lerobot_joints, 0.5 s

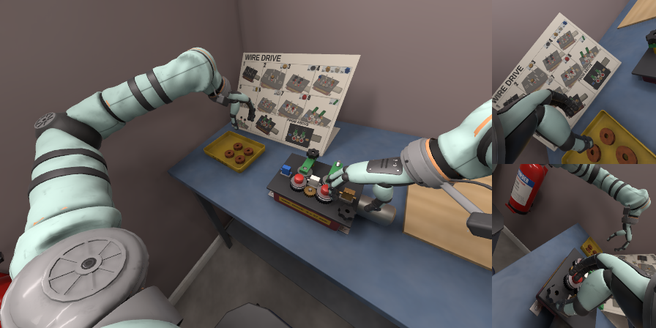R joints 98 53 -62 116 119 -71 18, 427 10 117, 1 1 -100, 6 100 1, 45, tips 12 11 104, 20 68 105, 5 68 105. L joints 75 94 -46 107 110 -76 45, 553 344 143, 0 1 -100, -97 22 0, 48, tips 13 -9 105, 20 -70 105, 5 -70 106. Torso joints 159. Base. Camera 191 51 414, 54 47 -70, 55 -83 -13
{"right_j1.pos": 98.0, "right_j2.pos": 53.0, "right_j3.pos": -61.7, "right_j4.pos": 115.6, "right_j5.pos": 119.5, "right_j6.pos": -71.1, "right_j7.pos": 17.7, "right_grip.pos": 55, "right_thumb_x.pos": 12.5, "right_thumb_y.pos": 10.5, "right_thumb_z.pos": 104.0, "right_index_x.pos": 19.8, "right_index_y.pos": 67.8, "right_index_z.pos": 105.2, "right_middle_x.pos": 5.5, "right_middle_y.pos": 67.8, "right_middle_z.pos": 105.5, "left_j1.pos": 75.1, "left_j2.pos": 94.3, "left_j3.pos": -45.7, "left_j4.pos": 106.8, "left_j5.pos": 110.1, "left_j6.pos": -75.9, "left_j7.pos": 45.1, "left_grip.pos": 60, "left_thumb_x.pos": 12.9, "left_thumb_y.pos": -8.7, "left_thumb_z.pos": 104.8, "left_index_x.pos": 20.3, "left_index_y.pos": -69.7, "left_index_z.pos": 105.4, "left_middle_x.pos": 5.4, "left_middle_y.pos": -69.5, "left_middle_z.pos": 105.5, "t1.pos": 158.9, "forward.pos": 0.0, "left.pos": 0.0, "turn_left.pos": 0.0}

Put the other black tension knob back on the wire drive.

{"right_j1.pos": 96.9, "right_j2.pos": 52.8, "right_j3.pos": -61.9, "right_j4.pos": 115.5, "right_j5.pos": 120.0, "right_j6.pos": -71.2, "right_j7.pos": 16.0, "right_grip.pos": 56, "right_thumb_x.pos": 12.8, "right_thumb_y.pos": 10.1, "right_thumb_z.pos": 104.2, "right_index_x.pos": 20.4, "right_index_y.pos": 67.3, "right_index_z.pos": 105.4, "right_middle_x.pos": 5.5, "right_middle_y.pos": 67.9, "right_middle_z.pos": 105.5, "left_j1.pos": 75.1, "left_j2.pos": 94.3, "left_j3.pos": -45.7, "left_j4.pos": 106.8, "left_j5.pos": 110.1, "left_j6.pos": -76.0, "left_j7.pos": 45.1, "left_grip.pos": 61, "left_thumb_x.pos": 13.0, "left_thumb_y.pos": -8.8, "left_thumb_z.pos": 104.8, "left_index_x.pos": 20.3, "left_index_y.pos": -69.9, "left_index_z.pos": 105.4, "left_middle_x.pos": 5.3, "left_middle_y.pos": -69.5, "left_middle_z.pos": 105.5, "t1.pos": 159.0, "forward.pos": 0.0, "left.pos": 0.0, "turn_left.pos": 0.0}
